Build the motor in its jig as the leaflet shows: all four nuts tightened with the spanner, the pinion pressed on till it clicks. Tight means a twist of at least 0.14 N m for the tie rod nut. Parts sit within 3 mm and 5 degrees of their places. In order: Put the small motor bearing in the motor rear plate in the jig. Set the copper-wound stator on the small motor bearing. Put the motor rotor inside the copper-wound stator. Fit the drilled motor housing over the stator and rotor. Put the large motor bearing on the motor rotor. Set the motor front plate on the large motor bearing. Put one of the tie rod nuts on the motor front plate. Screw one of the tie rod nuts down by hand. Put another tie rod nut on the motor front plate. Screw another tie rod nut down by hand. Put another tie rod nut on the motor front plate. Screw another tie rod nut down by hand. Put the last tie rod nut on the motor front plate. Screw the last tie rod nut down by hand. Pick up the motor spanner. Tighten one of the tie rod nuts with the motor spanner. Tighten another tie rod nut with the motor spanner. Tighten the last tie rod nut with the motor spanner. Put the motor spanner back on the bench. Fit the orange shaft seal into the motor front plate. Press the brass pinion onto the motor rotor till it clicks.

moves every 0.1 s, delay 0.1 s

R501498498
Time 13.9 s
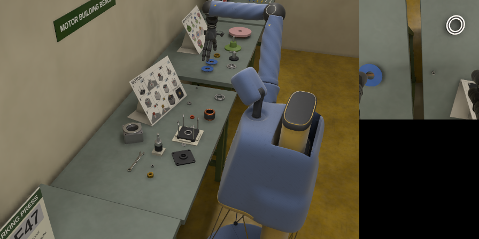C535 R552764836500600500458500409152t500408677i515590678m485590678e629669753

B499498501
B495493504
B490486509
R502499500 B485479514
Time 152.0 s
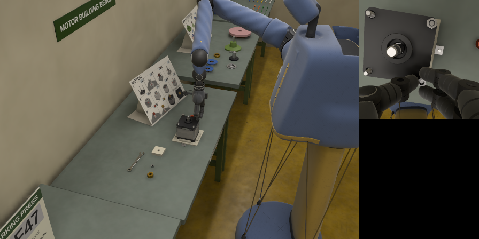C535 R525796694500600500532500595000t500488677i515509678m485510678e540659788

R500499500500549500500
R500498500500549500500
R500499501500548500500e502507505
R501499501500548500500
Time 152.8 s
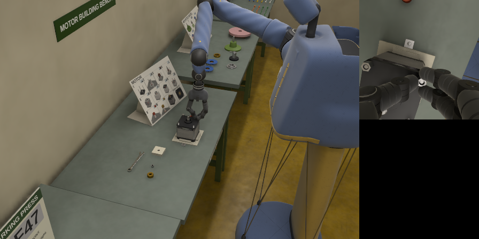C535 R525796696500600500598500480000t500488677i515509678m485510678e541665792

R502498500500548500500e502508505
R502499500500548500500
R503499499500548500500e501506503
R503499499500549499500
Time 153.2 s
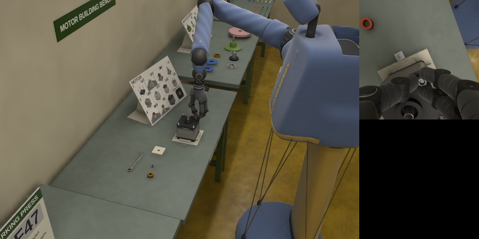C535 R525796696499600500568500427000t500488676i515509678m485510678e542667793

R503499499500548500500e502506505
R503499499500548500500
R502498498500548500500e502506505
R502499498499549500500
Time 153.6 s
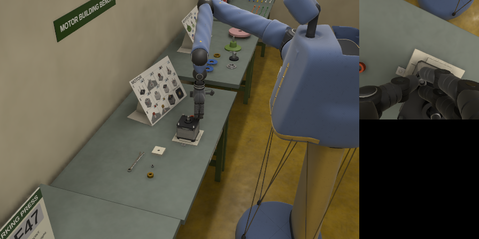C535 R526796696500600500494500400000t500488676i515509678m485510678e542669794

R502499498500548500500e501506503
R502498498500548500500
R501498497500548500500e501507503
R501499497499545500500
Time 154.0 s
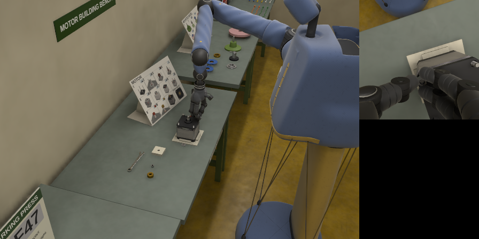C535 R526796696500600501430500429000t500488676i515509678m485510678e542672794

R501499498500529500500
hold
hold
Rt500503499
